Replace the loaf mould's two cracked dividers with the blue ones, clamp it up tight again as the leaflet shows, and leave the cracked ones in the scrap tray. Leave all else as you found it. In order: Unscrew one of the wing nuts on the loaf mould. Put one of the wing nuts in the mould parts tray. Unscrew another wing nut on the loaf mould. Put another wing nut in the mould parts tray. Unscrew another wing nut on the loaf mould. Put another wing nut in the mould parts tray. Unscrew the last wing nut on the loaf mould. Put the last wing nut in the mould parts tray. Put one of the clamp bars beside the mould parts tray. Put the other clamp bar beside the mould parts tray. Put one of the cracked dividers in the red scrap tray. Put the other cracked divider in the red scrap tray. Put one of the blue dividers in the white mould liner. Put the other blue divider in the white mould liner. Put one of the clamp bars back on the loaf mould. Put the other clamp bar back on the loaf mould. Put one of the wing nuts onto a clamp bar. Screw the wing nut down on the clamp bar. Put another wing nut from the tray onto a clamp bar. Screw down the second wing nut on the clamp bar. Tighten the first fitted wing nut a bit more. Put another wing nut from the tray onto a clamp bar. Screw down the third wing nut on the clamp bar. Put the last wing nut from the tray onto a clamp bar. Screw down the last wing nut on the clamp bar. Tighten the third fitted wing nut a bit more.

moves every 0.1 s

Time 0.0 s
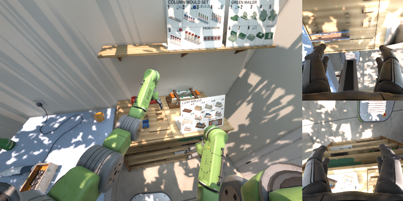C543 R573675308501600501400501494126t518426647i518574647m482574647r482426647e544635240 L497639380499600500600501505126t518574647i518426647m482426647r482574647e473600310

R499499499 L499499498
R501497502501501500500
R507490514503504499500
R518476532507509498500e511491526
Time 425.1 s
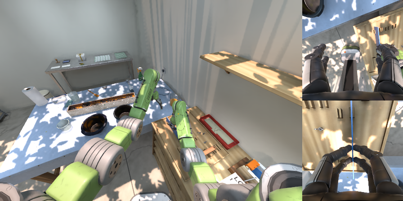C543 R547686366505600503409506459000t518493646i518508646m482508646r482493647e545630287 L497638380499600499600501505126t518574647i518426647m482426647r482574647e473601311

Rt500517490i500474485m500474485r500527484
Rt500516491i500475486r500525485
Rt500515492r500525486
Rm500476486
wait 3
R500498498
R500497498
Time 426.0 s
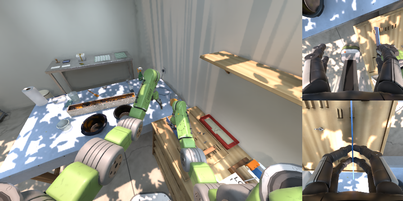C543 R547686366505600503409506459000t518494645i518507646m482507646r482494646e545630287 L497638380499600499600501505126t518574647i518426647m482426647r482574647e473601311

R499496499
R499495499
R499494499
R499493499
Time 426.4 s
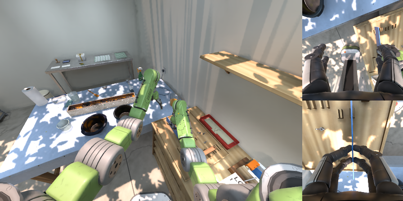C543 R547684366505600503409506459000t518494645i518507646m482507646r482494646e545630287 L497638380499600499600501505126t518574647i518426647m482426647r482574647e473601311

R499493499
R499493499
R499493498
R499493498
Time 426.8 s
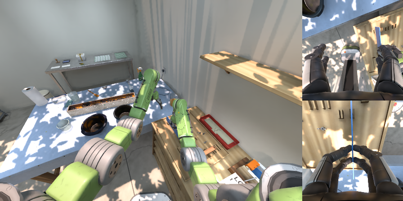C543 R547682366505600503409506459000t518494645i518507646m482507646r482494646e545629287 L497638380499600499600501505126t518574647i518426647m482426647r482574647e473601311

R500493499
R500493499
R499494498
hold
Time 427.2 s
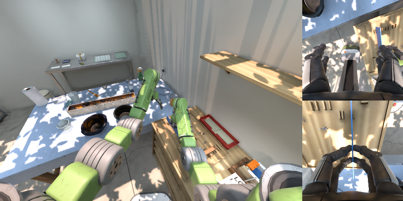C543 R547679366505600503409506459000t518494645i518507646m482507646r482494646e545628288 L497638380499600499600501505126t518574647i518426647m482426647r482574647e473601311

hold
hold
R500488499e500500505 Le500503502
R500477499
R500469498
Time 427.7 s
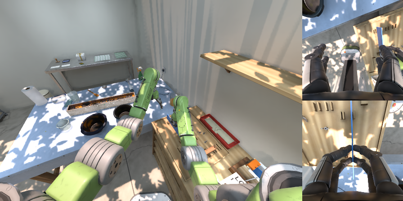C543 R547673366505600503409506459000t518494645i518507646m482507646r482494646e545626288 L497636380499600499600501505126t518574647i518426647m482426647r482574647e473600311

R501465498
R510468493
R521472489
R533477484499500499500
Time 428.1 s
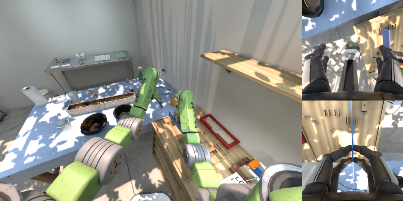C543 R552661364505600504409506459000t518494645i518507646m482507646r482494646e547621288 L497636380499600499600501505126t518574647i518426647m482426647r482574647e474600311

R540480480
R543484477500500499500e514487485
R542487477
R539489478500500498500
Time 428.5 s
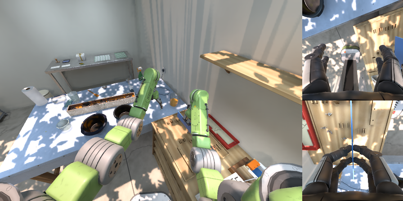C543 R569655356506600504409507459000t518494645i518507646m482507646r482494646e552617281 L497637380499600499600501505126t518574647i518426647m482426647r482574647e473601311

R537492479
R536492479500500498500
R536493479500500498500
R537492478500500497500
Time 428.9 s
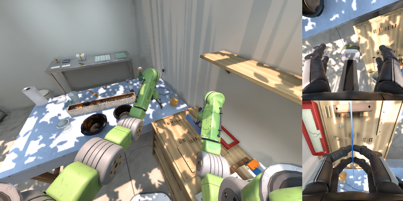C543 R585652348508600505409509459000t518494645i518507646m482507646r482494646e556616276 L497637380499600499600501505126t518574647i518426647m482426647r482574647e473601311

R538492477
R537493477501500498500
R537494476501500498500
R536495475501500497500
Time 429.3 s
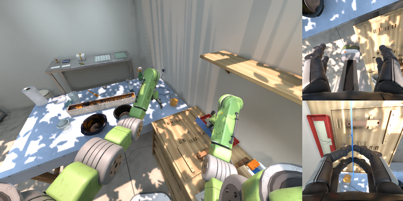C543 R601649339511599506409512459000t518494645i518507646m482507646r482494646e560615271 L497637380499600499600501505126t518574647i518426647m482426647r482574647e473601311

R535496474
R533497474500501498500
R533496473500501498500
R531497471500500498500
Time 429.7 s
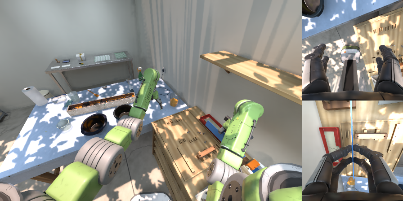C543 R616648328513599507409515460000t518494645i518507646m482507646r482494646e564615267 L497637380499600499600501505126t518574647i518426647m482426647r482574647e473601311

R529498469500500498500
R526499468500500498500
R525499466
R524499465500500499500
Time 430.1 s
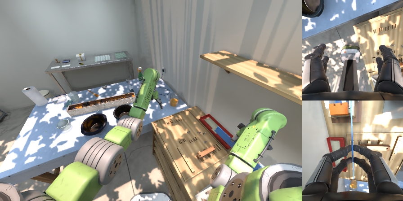C543 R628648315515599507410516460000t518494645i518507646m482507646r482494646e566616262 L497637380499600499600501505126t518574647i518426647m482426647r482574647e473601311

R524498464
R523499463500500499500
R522499462
R522499462
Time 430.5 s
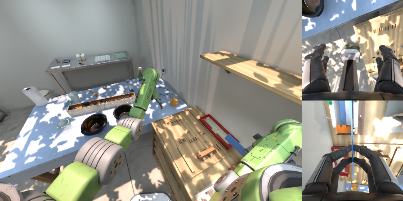C543 R638648300515599508410517460000t518494645i518506646m482507646r482494646e568616258 L497637380499600499600501505126t518574647i518426647m482426647r482574647e473601311

R522500462
R522500462500500499500
R522499462
R523499463
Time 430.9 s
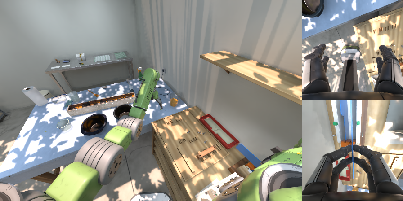C543 R648648285516598508410518460000t518494645i518506646m482507646r482494646e571616254 L496637380499600499600501505126t518574647i518426647m482426647r482574647e473601311

R524499463499501500500
R524499461498501502500
R524500460497500504500
R524502465497500506500
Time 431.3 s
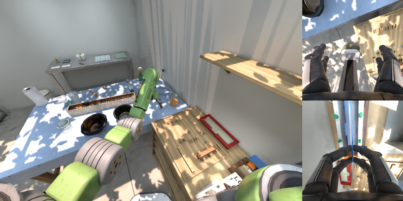C543 R658649269512599506409513460000t518494645i518506646m482507646r482494646e579612251 L496637380499600499600501505126t518574647i518426647m482426647r482574647e473601311

R523504473497500507500
R518507485497501507500
R511509494497500506500
R504506499497500503500
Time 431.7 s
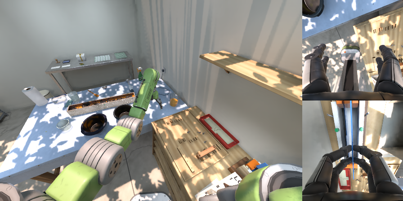C543 R666652262501600502408502460000t518494645i518506646m482507646r482494646e590607250 L496637380499600500600501505126t518574647i518426647m482426647r482574647e472601312

hold
hold
hold
hold
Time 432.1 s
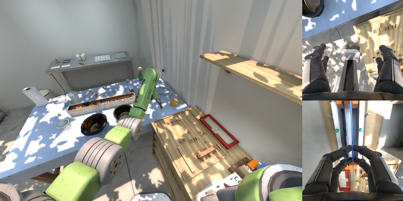C543 R666653262501600500408501460000t518494645i518506646m482507646r482494646e591607250 L496637380499600499600501505126t518574647i518426647m482426647r482574647e473601311

R500500499
R500501500
R499502500
R498502499
